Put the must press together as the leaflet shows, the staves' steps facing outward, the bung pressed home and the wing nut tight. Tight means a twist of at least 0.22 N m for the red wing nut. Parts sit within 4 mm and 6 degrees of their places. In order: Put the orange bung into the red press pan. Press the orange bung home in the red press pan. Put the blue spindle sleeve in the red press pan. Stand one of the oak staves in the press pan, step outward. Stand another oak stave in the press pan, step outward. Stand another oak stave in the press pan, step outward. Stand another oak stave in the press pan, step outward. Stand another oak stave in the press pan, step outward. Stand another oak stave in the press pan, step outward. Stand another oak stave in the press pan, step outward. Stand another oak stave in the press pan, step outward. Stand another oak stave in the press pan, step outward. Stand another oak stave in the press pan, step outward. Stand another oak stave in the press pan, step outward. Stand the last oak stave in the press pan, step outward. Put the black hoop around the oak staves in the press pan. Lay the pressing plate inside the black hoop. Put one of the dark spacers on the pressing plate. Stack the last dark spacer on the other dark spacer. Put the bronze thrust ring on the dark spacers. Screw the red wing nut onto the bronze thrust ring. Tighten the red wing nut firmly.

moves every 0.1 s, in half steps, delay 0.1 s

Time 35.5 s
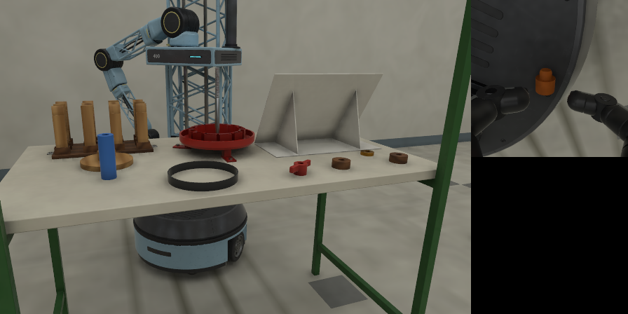C516 R383679724500600500400500504038t500468658i530621660m500529660r470621660e330509744

Ri500505496m500502501r500505496e508508509
Ri500504496m500501500r500504496
Ri500501499r500501499
Ri500501499r500501499
R500502500i500503497r500503497
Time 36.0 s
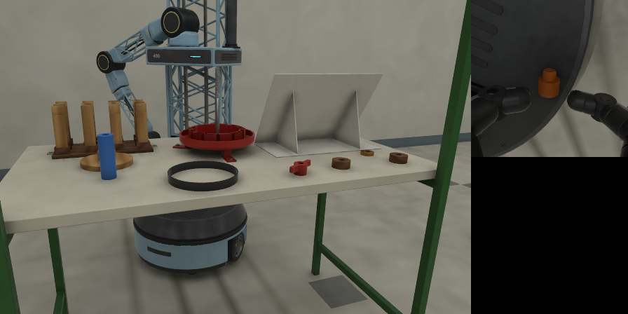C516 R384681724500600500400500504037t500469658i530623659m500529660r470623659e332512746

R500510500
R499518498
R499522498
R500520500
R502518499
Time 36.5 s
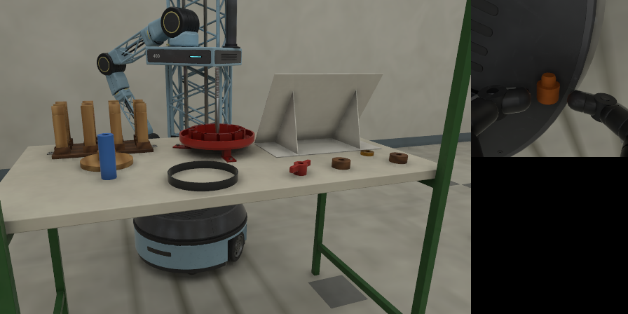C516 R384685724500600500400500504037t500469658i530623659m500529660r470623659e333514745

R500514500t500503500i500502498m500497500r500502498
R499510498t500505500m500495500
R500504500m500495500
Rt500504500m500495500
Rt500503500m500495500
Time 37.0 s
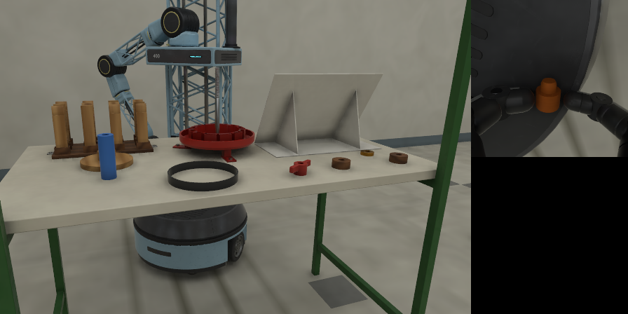C516 R384688724500600500400500504029t500473658i530622660m500525660r470622660e334517745

Rm500495500
Rt500503500m500495500
R500496500t500499500m500499500
R500492500t500501499i500502498m500497498r500502498
R500486500t500503498i500498501m500494497r500498501
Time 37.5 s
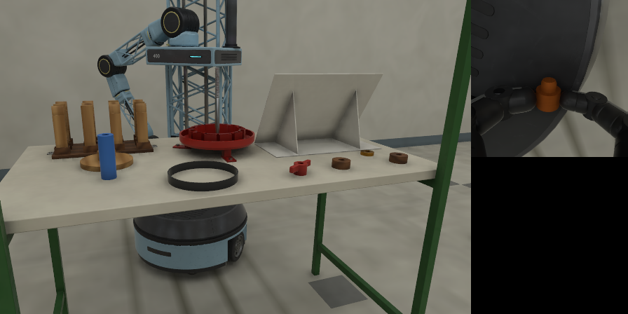C516 R384687724500600500400500504023t500474658i530622660m500520661r470622660e334517745

R500480500t500504497i500494505m500493496r500494505
R497476499i500492506m500494497r500492506
R493470497t500505498i500494504m500493497r500494504
R485466496i500496503r500496503
R478462493i500499501r500499501
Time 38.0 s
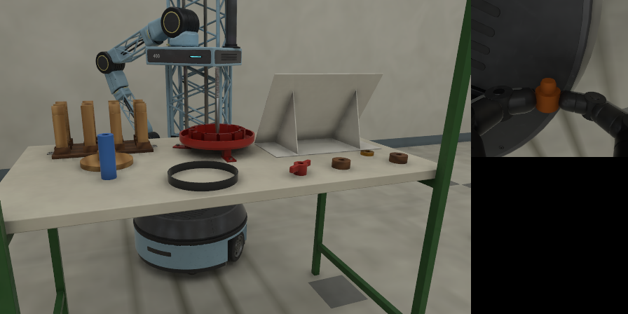C516 R383681724500600500400500504021t500475657i530608670m500519659r470608670e332512745

R473460492
R473462489
R473464489e483460492
R477470491
hold
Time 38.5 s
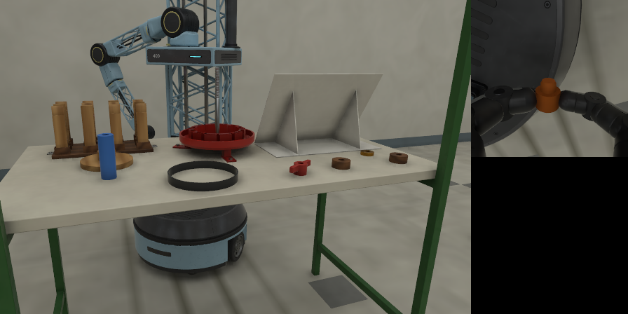C516 R377672721500600500400500504020t500475657i530609670m500519659r470609670e326502742

hold
R500500500
hold
hold
R484484501500498500500
R462460501500494500500
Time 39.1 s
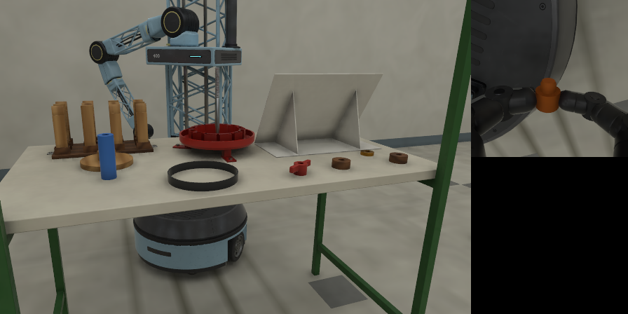C516 R376670721500600500400500504020t500475657i530609670m500519659r470609670e326500742

R435432501500488500500
R420414499500486500500
R409404501500484500500
R408400500500484500500
R412396495500482500500
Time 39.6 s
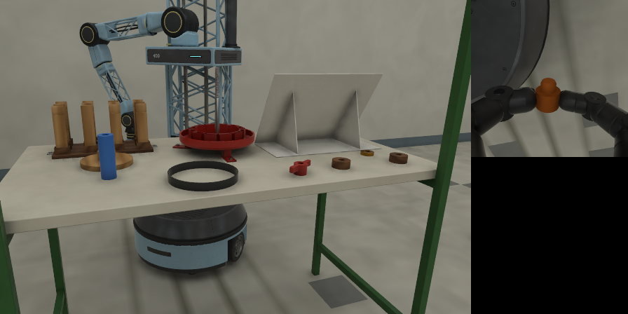C516 R358651721500600500400500493020t500475657i530609670m500519659r470609670e318478735

R414394488500480500500e487368453
R423392480500478500500e494368448
R429388473500478500500e501368441
R436386466499476498500e509368438
R443384459499476498500e516370431
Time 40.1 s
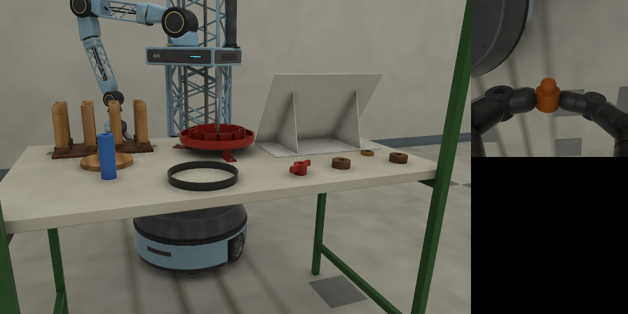C516 R338624716499600500403499475020t500475657i530609670m500519659r470609670e315445722

R452384451500474500500e524372428
R460382445500472500500e533374427
R468384439502472499500e541378429
R471384435501472497500e551380429
R476386429499472498500
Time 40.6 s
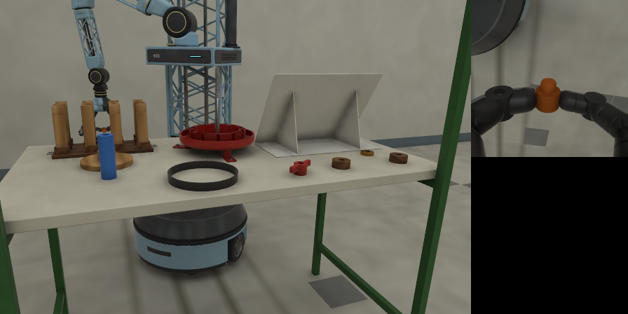C516 R328594703499600500412500453020t500475657i530609670m500519659r470609670e322413705

R479384430499470498500
R483386429500470500500
R485388425500468500500
R489390420500468500500
R494392420501466497500
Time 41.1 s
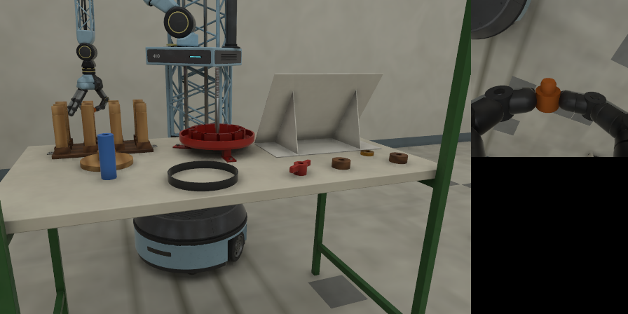C516 R323566685499600500427499432020t500475657i530609670m500519659r470609670e340385689

R499394416501466497500
R502396414499464498500
R506398409499464498500
R510400408499464498500
R512402404500464500500
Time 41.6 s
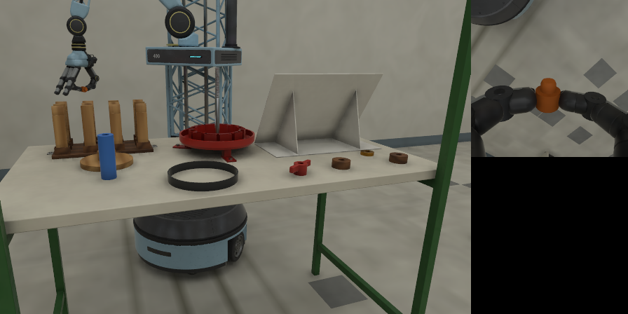C516 R324539663500600500451500413020t500475657i530609670m500519659r470609670e362364681

R517404404500462500500
R522408401499460498500
R526412400499460498500
R531416399499460498500
R536418396499460498500
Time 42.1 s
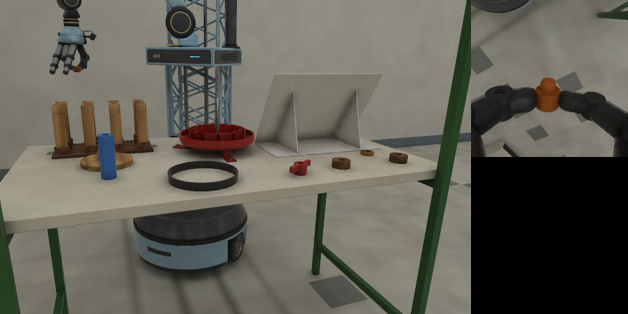C516 R330515639499600500483500401020t500475657i530609670m500519659r470609670e383353678

R539422394499460498500
R541426393499460498500
R542430394499460498500
R543432396499460498500
R537442412499466498500
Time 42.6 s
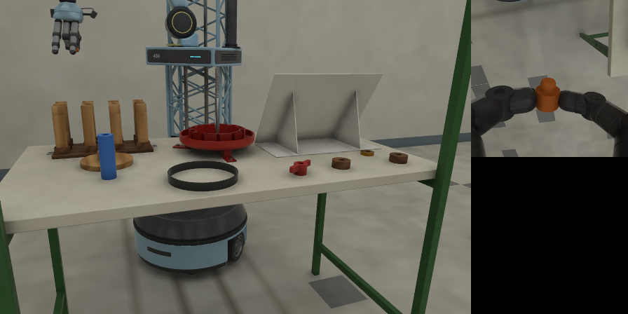C516 R341496613499600500518500402020t500475657i530609670m500518659r470609670e397348675

R530454434499474498500
R516474460499484498500
Rt500505498i500499500m500493499r500499500
hold
hold
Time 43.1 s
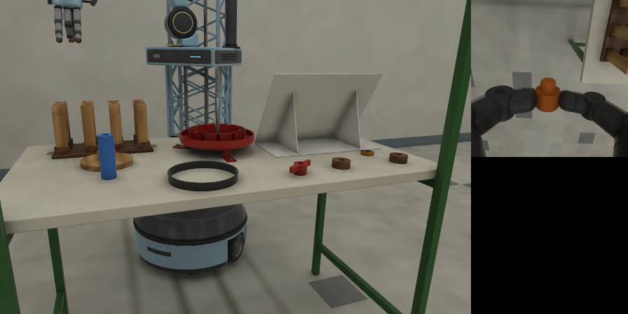C516 R346488601500600500534500406020t500475657i530607670m500519660r470607670e400347673

Ri500495503m500493497r500495503
R511502498500496500500i500493504m500494497r500493504
R537506490500484500500t500504498m500495497
R570512479500470500500
R601516467500456500500t500503499i500498501m500496498r500498501
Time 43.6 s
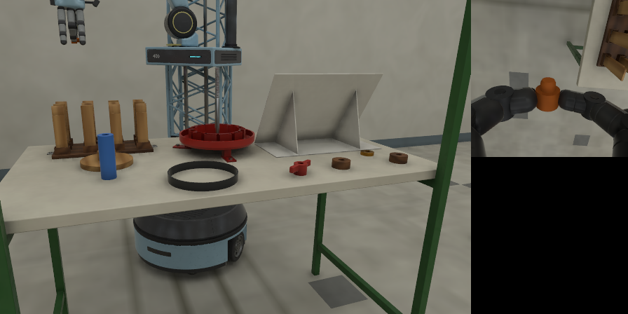C516 R350489600500600500540500408020t500475658i530601674m500519661r470601674e401347673

R621520464500446500500i500499500r500499500
R628522461500442500500i500500499r500500499
R629524463499442498500e511498488
R629524463499442498500i500502499m500496498r500502499
R629526466499442498500i500503499r500503499
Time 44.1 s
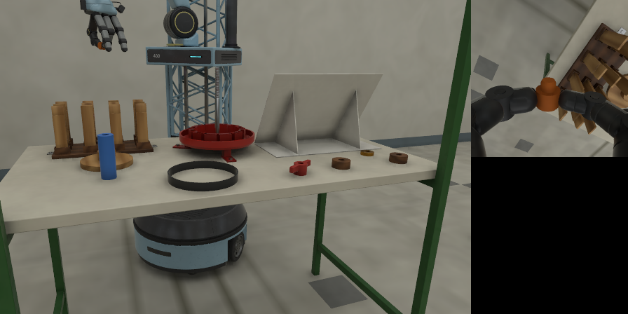C516 R381495591499600500577501437020t500475658i530600673m500519660r470600673e407346670

R632526466499442498500i500503499r500503499
R631530472501442497500i500502499r500502499
R630532477501442497500
R631534483499442498500i500501499r500501499
R631536486499442498500
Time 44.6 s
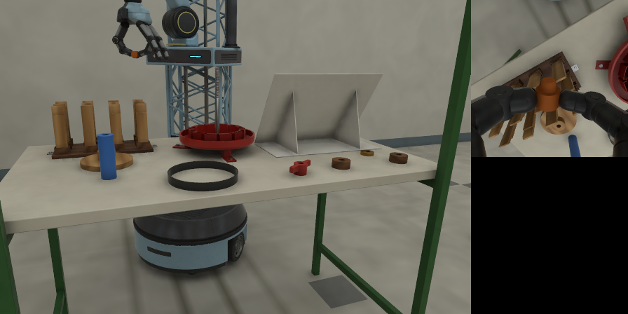C516 R414502584499600501599501483020t500475658i530603672m500519660r470603672e407347662

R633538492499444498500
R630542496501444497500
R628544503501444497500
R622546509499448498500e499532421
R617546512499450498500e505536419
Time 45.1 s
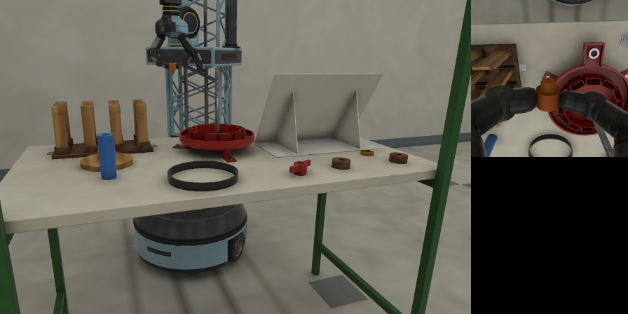C516 R447513583499600501595501532020t500475658i530604671m500519660r470604671e408352645

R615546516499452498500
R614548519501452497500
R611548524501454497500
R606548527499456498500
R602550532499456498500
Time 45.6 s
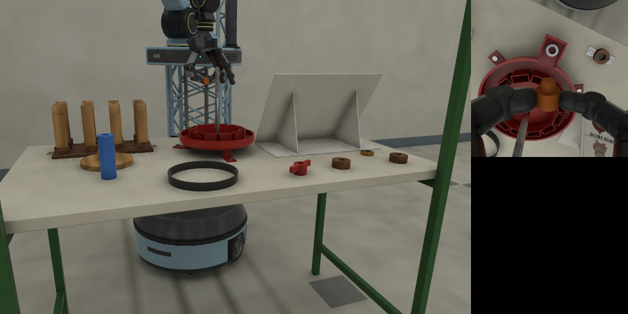C516 R475525587499600501574500568020t500475658i530604671m500519660r470604671e415362624

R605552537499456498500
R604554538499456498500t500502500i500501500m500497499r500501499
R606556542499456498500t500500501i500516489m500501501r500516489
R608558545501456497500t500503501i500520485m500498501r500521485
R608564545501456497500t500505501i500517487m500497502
